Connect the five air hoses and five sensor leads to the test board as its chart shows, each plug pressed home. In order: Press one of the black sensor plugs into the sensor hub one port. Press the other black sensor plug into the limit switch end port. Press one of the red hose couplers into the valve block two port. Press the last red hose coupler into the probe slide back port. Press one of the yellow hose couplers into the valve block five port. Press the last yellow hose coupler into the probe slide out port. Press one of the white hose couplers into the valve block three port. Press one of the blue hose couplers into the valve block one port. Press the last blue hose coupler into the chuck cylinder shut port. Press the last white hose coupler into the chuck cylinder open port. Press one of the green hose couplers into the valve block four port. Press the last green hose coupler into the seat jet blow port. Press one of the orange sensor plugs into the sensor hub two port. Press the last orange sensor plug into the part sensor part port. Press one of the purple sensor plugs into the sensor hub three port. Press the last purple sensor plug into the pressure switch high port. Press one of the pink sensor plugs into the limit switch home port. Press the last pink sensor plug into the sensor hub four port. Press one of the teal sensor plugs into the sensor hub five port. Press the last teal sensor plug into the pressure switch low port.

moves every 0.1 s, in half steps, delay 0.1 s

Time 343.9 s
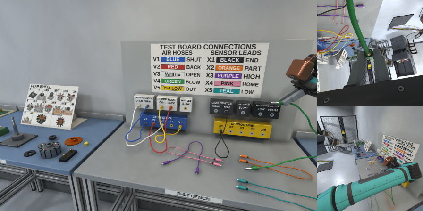C519 R613556418420560500500500400014

hold
hold
hold
hold
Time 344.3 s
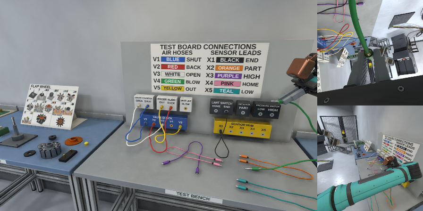C519 R613556418420560501499500400014

hold
hold
hold
hold
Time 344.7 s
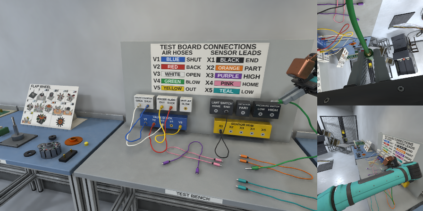C519 R613556418420560501499500400014

hold
hold
hold
R498482498500502500500
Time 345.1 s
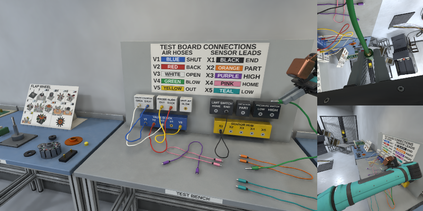C519 R613556418420560501499500400014

R498462496500506502500
R496440496502514506500
R492422494502518508500
R484402496502524510500
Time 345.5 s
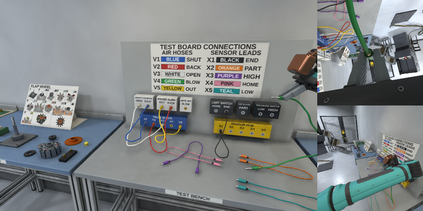C519 R613551418419559504495500400014

R476386501502528512500
R470374504503534516500
R467370508504536518500
R461368512505536517500
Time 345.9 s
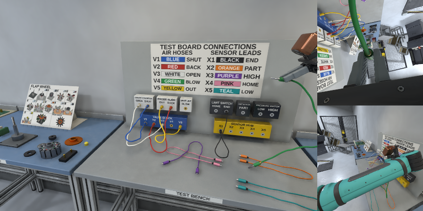C519 R609532418417553518479500402014

R454370516507536515500
R448376521509538516500
R442382522510538516500
R432388525509538516500
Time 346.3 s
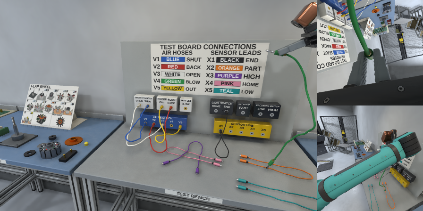C519 R602509421419545537458500409014

R422394526509538514500
R409408529508534511500
R398424530507532507500
R395442534506528505500
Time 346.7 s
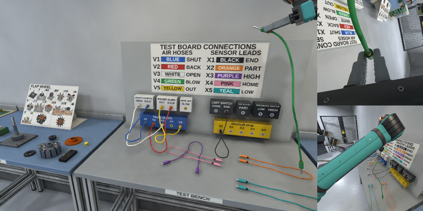C519 R586489427427536558437499422014

R391456535505524506500
R389468538504520505500
R384476542503516503500
R383480545503514500500
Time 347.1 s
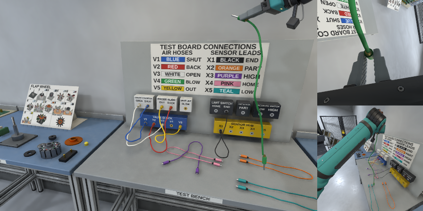C519 R567482434436533569426498432014

R381484548503512500500
R385496550503510500500
R389510555500508500500
R399522560499506499500
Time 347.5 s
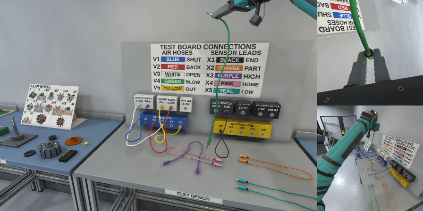C519 R548480442441533574422499438014

R405532563498506499500
R414542566498504499500
R427552569498504499500
R446568569
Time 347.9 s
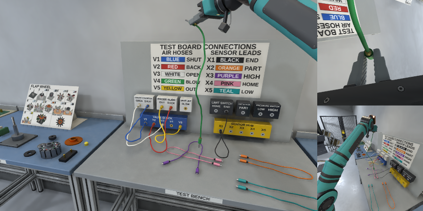C519 R528487455444534576419499441014

R463582568497502497500
R478594559497500497500
R487602554495500496500
R492610548494500498500
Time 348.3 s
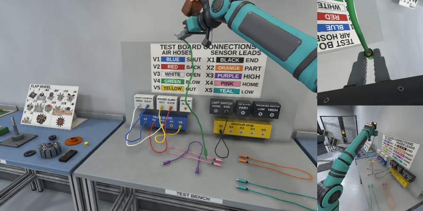C519 R521503468446536576419500442014

R498616544493502497500
R501624540491502495500
R506626538488504496500
R510624533484506495500
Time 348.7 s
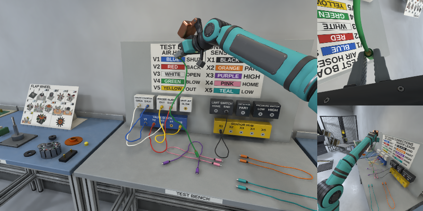C519 R520524476447541574418499442014

R512618530482508494500
R510600520482506494500
R509578512486506495500
R505544504
